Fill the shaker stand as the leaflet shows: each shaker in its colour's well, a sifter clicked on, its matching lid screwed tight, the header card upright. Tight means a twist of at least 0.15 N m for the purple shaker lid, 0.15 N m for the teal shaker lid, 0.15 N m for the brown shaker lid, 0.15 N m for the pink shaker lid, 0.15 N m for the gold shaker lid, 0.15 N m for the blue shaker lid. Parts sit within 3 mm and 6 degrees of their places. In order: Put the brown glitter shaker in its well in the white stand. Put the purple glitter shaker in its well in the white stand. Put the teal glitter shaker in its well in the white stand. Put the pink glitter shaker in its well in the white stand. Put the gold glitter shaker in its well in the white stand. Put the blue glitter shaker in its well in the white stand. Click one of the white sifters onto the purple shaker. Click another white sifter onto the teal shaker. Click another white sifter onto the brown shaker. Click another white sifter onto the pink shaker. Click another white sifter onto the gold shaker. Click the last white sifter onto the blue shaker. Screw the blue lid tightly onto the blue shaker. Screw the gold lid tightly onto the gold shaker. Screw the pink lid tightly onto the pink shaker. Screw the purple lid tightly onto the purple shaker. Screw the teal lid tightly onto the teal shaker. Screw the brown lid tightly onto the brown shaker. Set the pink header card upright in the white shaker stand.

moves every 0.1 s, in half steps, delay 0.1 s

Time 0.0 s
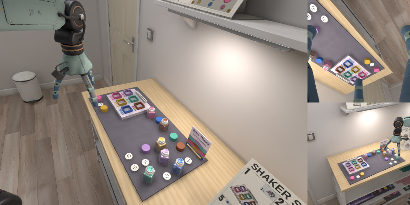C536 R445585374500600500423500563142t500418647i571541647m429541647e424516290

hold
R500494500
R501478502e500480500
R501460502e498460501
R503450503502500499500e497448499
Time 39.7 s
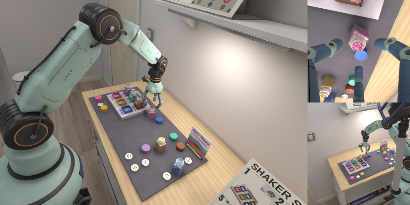C536 R514641441500600500597500523062t500461647i534519647m466520646e464530389

R500556500
R500534500
R500514500
hold
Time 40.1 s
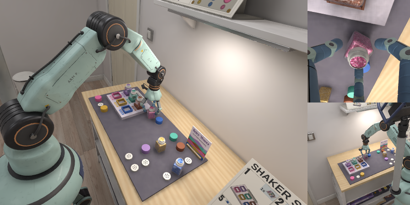C536 R514653441500600500597500523062t500461647i534519647m466520646e467535392

hold
Rt500504500i497498500m502498501
Rt500506500i495497500m504498501
Rm504498500
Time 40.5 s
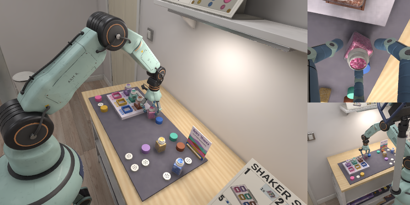C536 R514653441500600500597500523059t500463647i532519647m467519647e467535392

Rt500506500i495497500m505497500
Rt500506500i495497500m505497500
Rt500506500i495497500
Rt500506500i499500500m500500499
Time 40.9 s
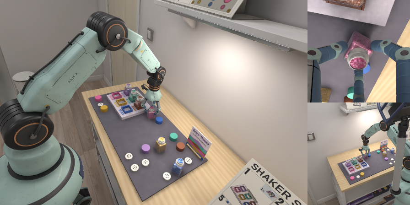C536 R514653441500600500597500523046t500471647i527515647m471517647e467535392

Rt500502499i497499499m503498499
Rt500504498i493496497m508495497
Rt500506497i489494496m512493496
Rm511495497
Ri490495497
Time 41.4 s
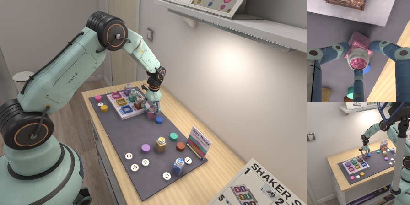C536 R514653441500600500597500523043t500473646i526514646m472515646e467535392

hold
hold
R500470500
R501438497
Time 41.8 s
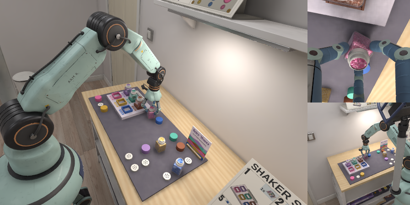C536 R514653441500600500597500523043t500473646i526514646m473516647e467535392

R499406498500496500500
R493392503500494500500
R473396519500492500500
R450422536500488500500
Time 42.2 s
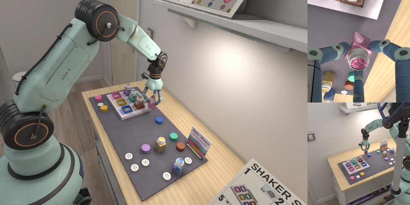C536 R513632442501600500596499526043t500473646i526514647m473516647e462527387

R427462549498486501500
R411494558499486503500
R403506565501486502500
R401506570500486500500
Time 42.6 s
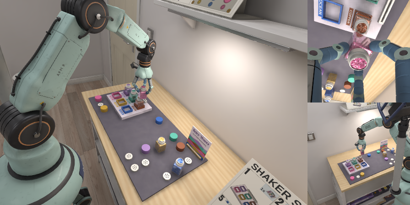C536 R496625453500600500593500536043t500473646i526514647m473516647e453522388

R400504569500486500500
R400502569501486502500
R402504566501486502500
R405508563501486502500i490497497m510496497
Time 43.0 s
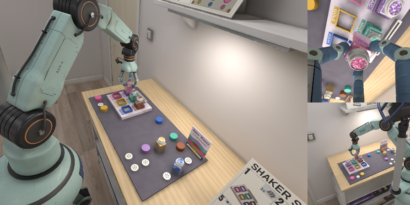C536 R474626467500600500589500546043t500473646i526514646m473516647e445523396

R413528557501488502500
R426548547501490502500
R456562529
R486560512502498499500
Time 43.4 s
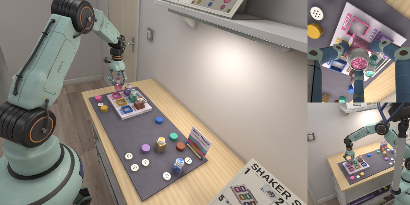C536 R457633479500600499585500553043t500473646i526514647m473516647e438528404

R499540503
hold
hold
hold
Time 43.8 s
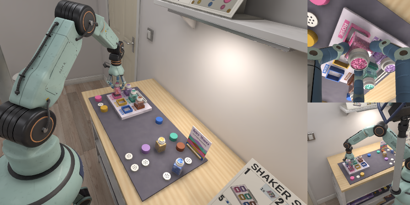C536 R456640480500600500585500553043t500473646i526514647m473516647e438532408

R499500498
R498502496506500500500
R496506491512498497500
R495506489514498497500
R495506489514500497500
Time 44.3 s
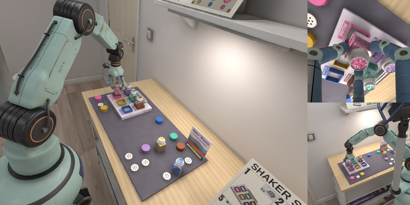C536 R456641479501600504584497554043t500474646i526514647m473516647e437530406

R496506491512500497500
R495508493508500499500
R497506493i489497497m511497497
R496504491
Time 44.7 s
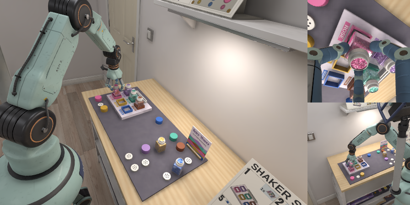C536 R455643477503599513584490553043t500474646i526514647m473516647e437526403

R500506494
R501512497496500502500
R502514499492500501500
R501516502490500502500t500502499m509495497
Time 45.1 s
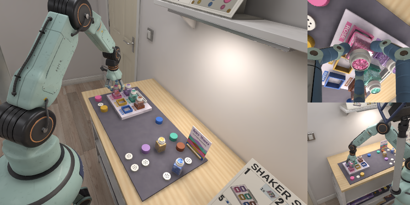C536 R454644476503599513584491553042t500475645i527516647m474517646e437526403

R499498498503500501500t500501500m509494497
R499488498t500502500m510495497
hold
Ri489496496m511497497
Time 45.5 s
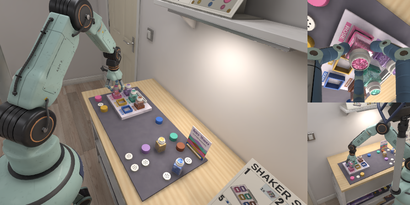C536 R455644476502599513584491553043t500474646i526515647m473516647e437526403

hold
hold
R500494500
R501488502497500499500
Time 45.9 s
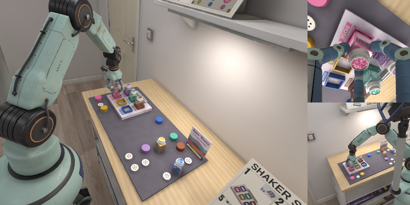C536 R454644476502599513584491553042t500474646i526515647m473516647e437526403

R502486510487500501500
R503490518478500505500m511498497
R502496514483500505500
hold
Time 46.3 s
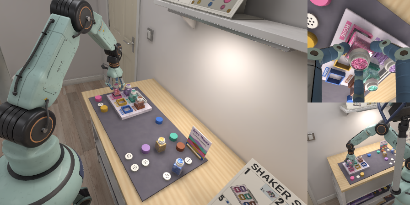C536 R455641478501600504584497554042t500474646i526515647m473516647e437529406

R500498500
hold
R500500500502500499500
R500502496506500498500
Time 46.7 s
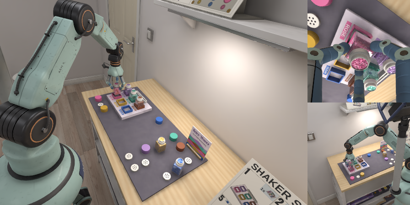C536 R455641479500600501584499554042t500474646i526515647m473516647e437531407

R500504489512500497500
R499504487516498496500
R501504491514498497500
R500506494508500499500
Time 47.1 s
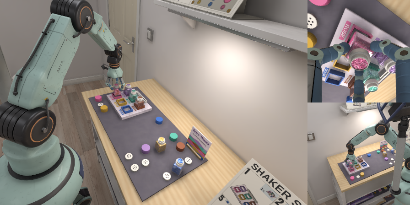C536 R455642477502600509584493554042t500474646i526515647m473516647e437527404

R500506496
R499506492
R498506494
R499510498498500501500i488496496
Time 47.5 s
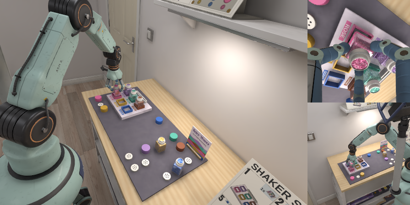C536 R455643476503599513584491554042t500474646i527515646m473516647e437526402

R500514500494500500500t500502499
R502512504490500502500
R502508506488500503500i488496497m510497497
R502510506488500503500
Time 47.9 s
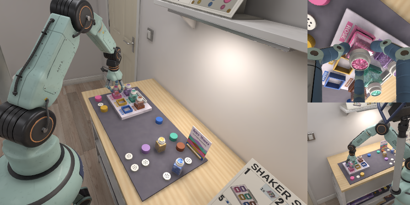C536 R455645476502600509584493554042t500474646i527516646m474517647e437528405

R502510504490500502500
R501512502492500501500
R500510500
R500506500i487497496
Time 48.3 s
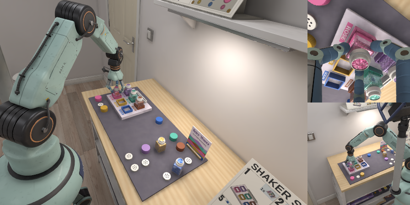C536 R455647477500600502584499554043t500474646i527515646m474517646e438532408

hold
hold
R500500500
hold
hold
hold
R500500500
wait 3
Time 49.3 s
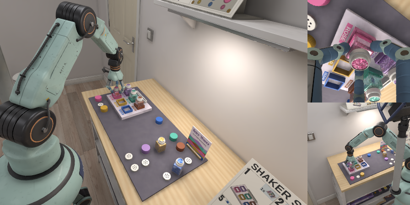C536 R455648477500600502584499554042t500474646i527515646m474516646e438533409

Ri490498498m508498498
R502502499t500501500i496499499m503499499
Rt500499500i501500500m499500500
R502504499498500501500t500497500i502502500m497502500
Rt500495500i504503500m496503500
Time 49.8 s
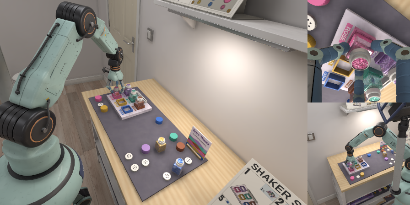C536 R455648477500600501584499554045t500473646i529516647m473516646e438533409

Rt500489500i507505500m493504500
Ri507505499m495502500
Rt500493500i503502500
R501496502i499500500
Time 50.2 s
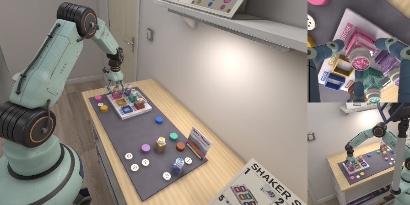C536 R455648477500600501584500554062t500463646i535520646m467520647e438534409

R501472502
R503444497
R521434472
R542442444
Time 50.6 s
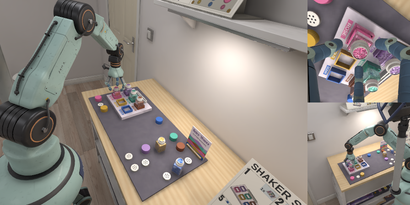C536 R456640477500600501584499554062t500461646i534520646m466520647e438531407

R558464420500502500500
R564488409
R569500405498502501500
R572504406
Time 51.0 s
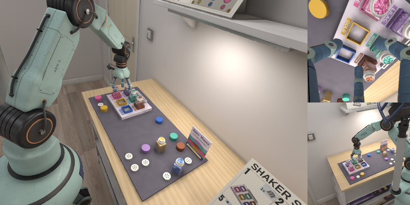C536 R469634459500600502584499554062t500461646i534520646m466520647e441521395

R573506408497502499500
R573506408497504499500
R573504408
R574502407499504498500
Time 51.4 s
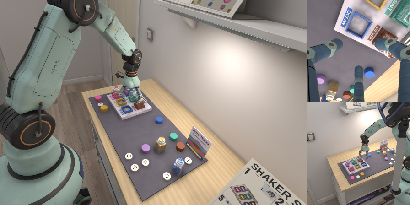C536 R484635439500600501585500552062t500461646i534520646m466520647e447517384

R574502407
R574504405498502501500
R572506406498504501500
R573508408497504499500
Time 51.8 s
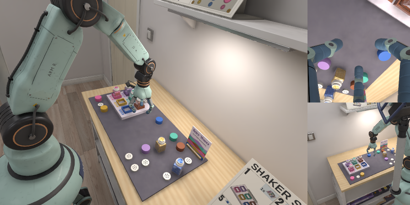C536 R501636418499600501586500550062t500461646i534520646m466520647e453515375

R573508408
R571510409497502499500
R570506407
R566502406
